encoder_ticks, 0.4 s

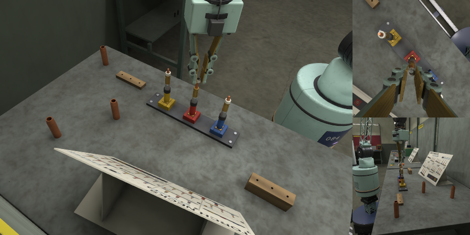R joints 92 16 121 -1 42 94, 5 -585 217, -1 -2 -100, 10 100 -2, 16. Torso joints 50. Base. Camera 545 -819 699, -62 20 -76, 23 97 6
3096,2235,3420,2039,2527,3118,16,50,0,0,2048

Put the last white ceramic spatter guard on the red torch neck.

3100,2240,3414,2049,2537,3106,0,50,0,0,2048
